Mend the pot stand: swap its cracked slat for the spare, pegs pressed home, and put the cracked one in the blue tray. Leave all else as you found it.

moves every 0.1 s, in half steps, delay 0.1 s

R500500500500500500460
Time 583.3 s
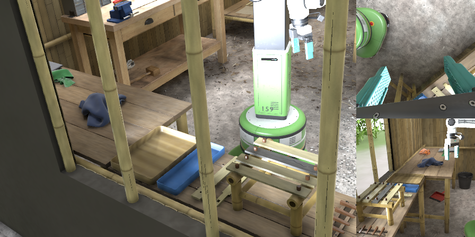C530 R609701707509599496531493405094e660646771

R500502494500502500460
R497504484500506498460
R496508464502514494500
R495514442504522492460
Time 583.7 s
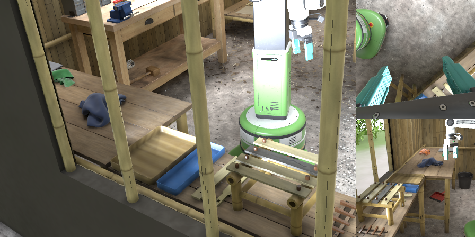C530 R609701705510599496528493404086e660646769

R492522422503528490460
R489526410503532486464
R488526403501536484500
R490526400501538484500
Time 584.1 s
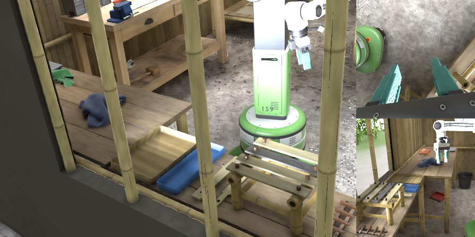C530 R607706688518598496506494400050e659646748

R490524400499536486500
R490524400499536486500
R490524400497536484500e468516424
R490526398495536484500e464532432
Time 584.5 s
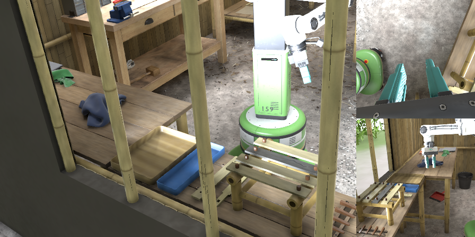C530 R605712666527596490478496402036e653646727

R488526399495536486500e464532440
R488524399495538486500
R488524397493538484500
R488524397491536484500e463516450
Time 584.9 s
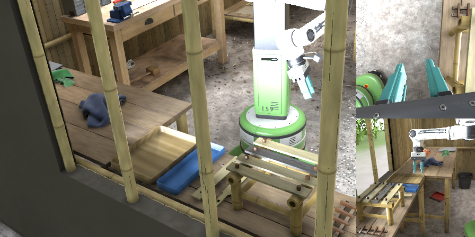C530 R602718645533592479453497412036e645651713

R488524397491536486500e465514456
R488524397489536489500
R488524395489538489500
R486526395489538489500
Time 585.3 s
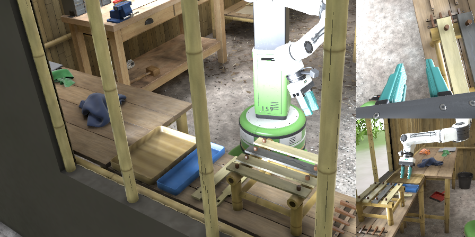C530 R599723622534587465431498428036e637653702

R486524397487536489500
R486524397485536491500
R486524395486538493500
R484524395486538493500
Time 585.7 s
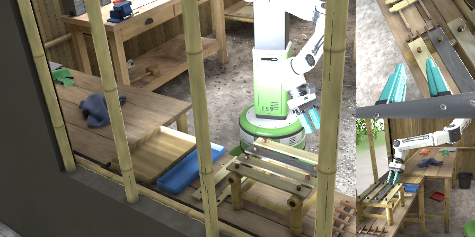C530 R596729600529581450414499449036e628656694

R484522403486534493500
R487518415486530495500e456516472
R490514434488524497500
R493508456492516498500
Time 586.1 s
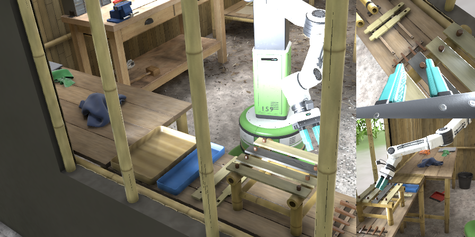C530 R592734580519575437404500471036e617660687

R499504478496510498500
R502500492
hold
hold
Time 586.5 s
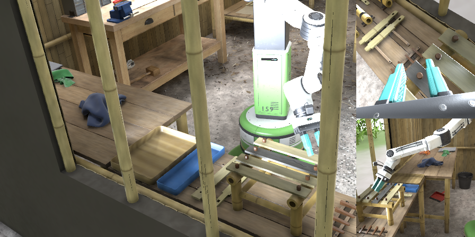C530 R592735576516574434403501477036e614661685

R500512498498500502493
R500526498
R498542496
R500550496
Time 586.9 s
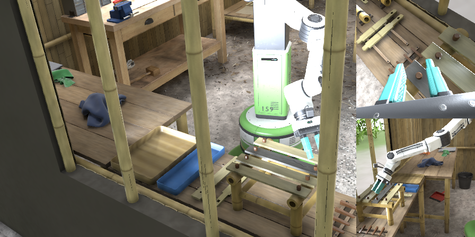C530 R592739575515573434403500477036e613663685

R500548498
R500536500
R500524500
R500514500
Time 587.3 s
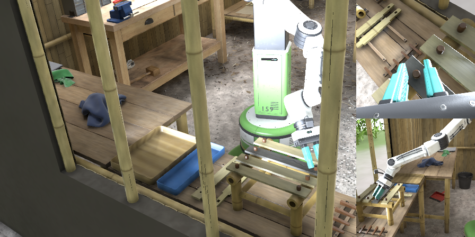C530 R591748575515573434403500477029e608669685

hold
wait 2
R502500500500500500471
hold
hold
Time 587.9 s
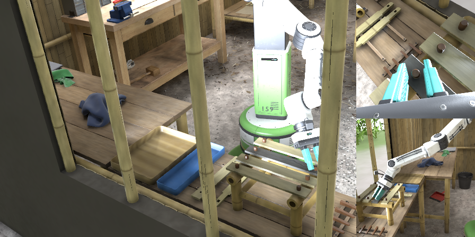C530 R592749575515573433403500477029e607670685

R498498500
hold
hold
hold
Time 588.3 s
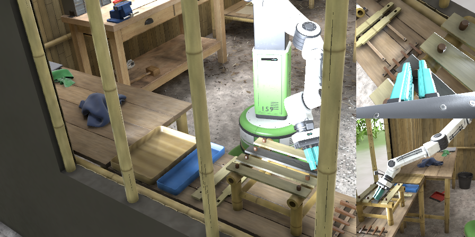C530 R592749575515573434403500477014e607670684

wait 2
R500494500
R500488500
R500480500
R500474500
R500476500
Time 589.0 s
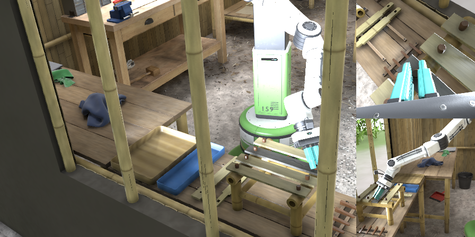C530 R591748575515573434403500477014e607669685

R502482500
R500486502
hold
hold
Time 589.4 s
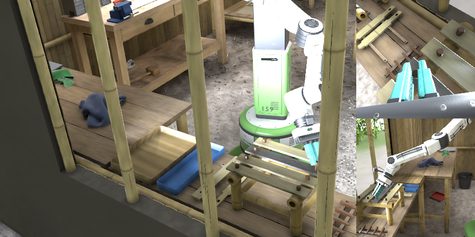C530 R591744575515573433403500477014e609667685

hold
R500504500502500500516
hold
R500500500
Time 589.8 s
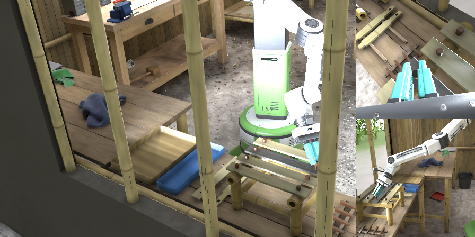C530 R591744575515573434403500477014e609668685

hold
hold
hold
hold
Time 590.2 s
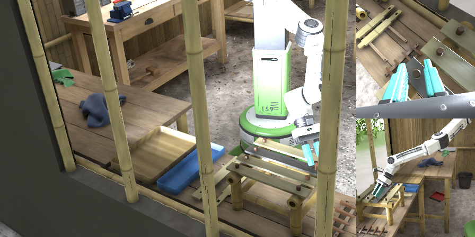C530 R591744575515574434403500477030e609668685

hold
R500494500
R496486502500498500500
R487476511500496500500
R475470521502494500506
R456474537502490502500e512478497
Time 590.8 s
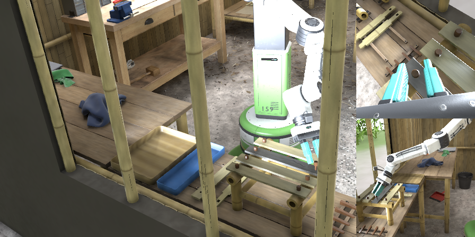C530 R590742576516574434403500476030e610666685

R439480550504486502500e504478494
R423490561506484502500
R418498565506484502500
R416504569504486500500
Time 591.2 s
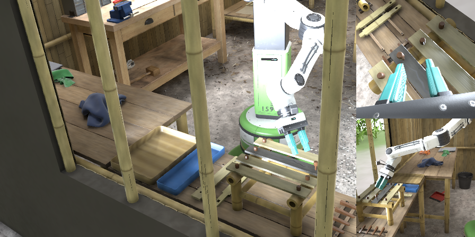C530 R578738585521575438406500467036e612662684

R416508569504488500500
R416508569504488502500
R420510569504488502500
R425510562504490502500
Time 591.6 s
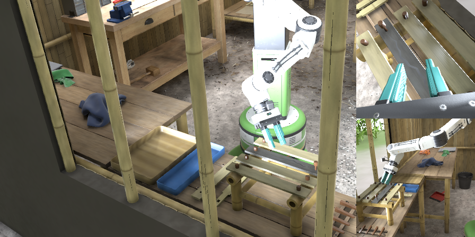C530 R561739600526577442409500458036e607664682

R437508554502492500500
R456504537
R471504524502498500500
R487502511
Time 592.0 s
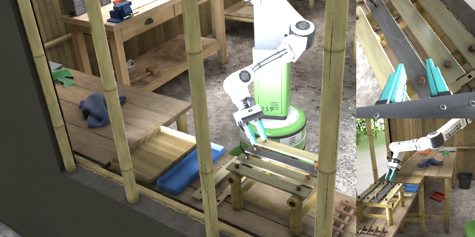C530 R547740611529578444411500453036e600667680

hold
R500500500
hold
R500502502500500500493
R500510500
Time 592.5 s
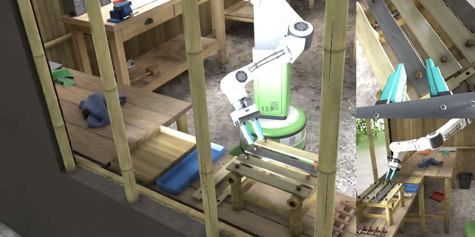C530 R546741613529578445412500453036e599668680

R500520500
R500530500500500500504e492510500
R500534500
R500528500
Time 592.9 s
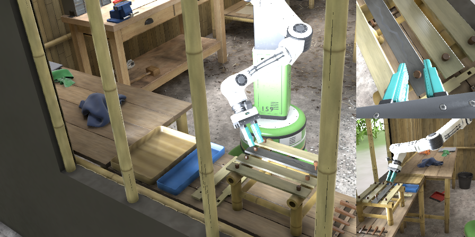C530 R546745613529579445412500453029e598670680

R500518500
hold
hold
R500498500500500500471
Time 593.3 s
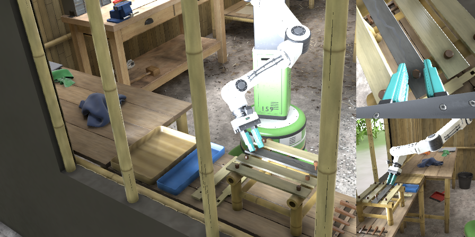C530 R546749613529578445412500453030e597672681

hold
hold
hold
hold
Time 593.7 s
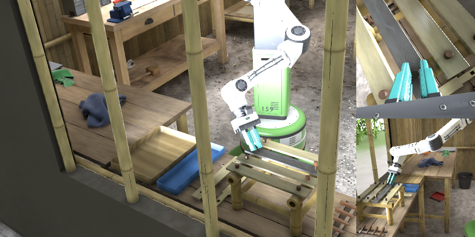C530 R546749613529578445412500453015e597672681

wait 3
R500496500
R500490500
R500482500
R500474500
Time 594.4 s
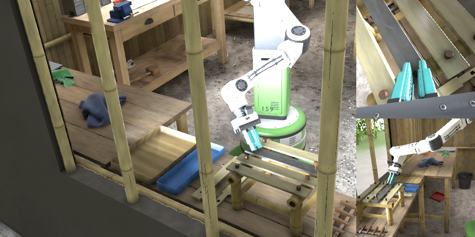C530 R546749613529579446412500453014e597671681

R500476502
R498478502
hold
hold
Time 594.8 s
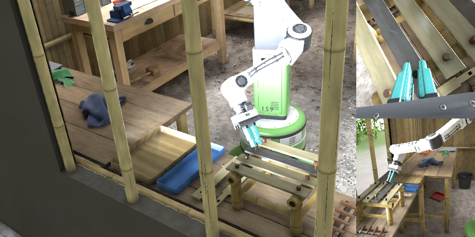C530 R546745613529578445412500453014e598669680

hold
R500500502
R500504500500500500516
hold
hold
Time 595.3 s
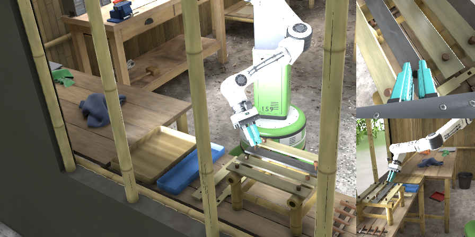C530 R546744613529578445412500453014e598669680

hold
hold
hold
hold
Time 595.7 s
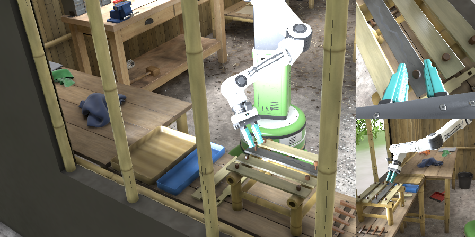C530 R546745613529578445412500453030e598669680

hold
R500492502
R502484500500498500500
R512474491498494500500
R523468481498490500524
R540466468498482498500
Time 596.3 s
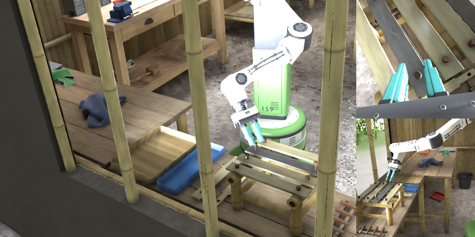C530 R547742612530578446413500451030e599668680

R556472457498476498500
R569482446496470496500
R577492441496468496500
R573500446496472496500
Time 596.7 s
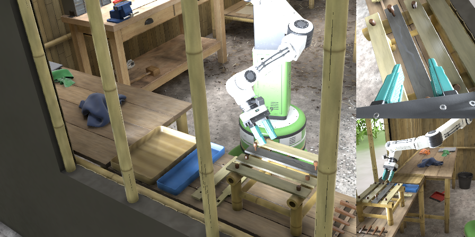C530 R558736603540577450422500437049e598665679

R563502454496476496500
R544500469496482498500
R527500482498490498500
R512500491
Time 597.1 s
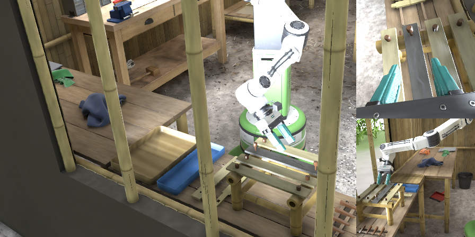C530 R571736593551575457435500424054e594665677

hold
hold
hold
R496512504502500502500e494502498
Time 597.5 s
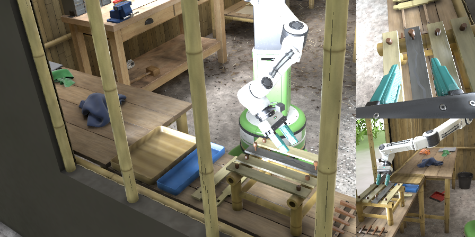C530 R573737592552574457436500423054e593665677

R490526507504500506500e490506499
R487542511504500506500
R487550513504500506500
R490550509
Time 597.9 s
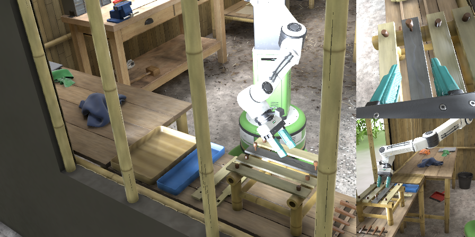C530 R571743594549577459436500423054e591667677

R496538502
R500528500
R500516500
hold
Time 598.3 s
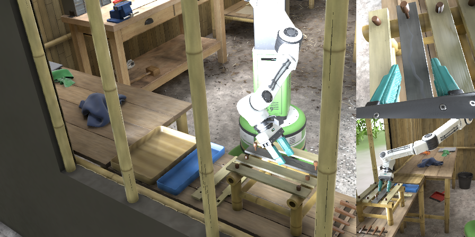C530 R570751594549578460436500423054e588672678

hold
R500500500500500502460
R500500500500500502460
R500500502500500500460
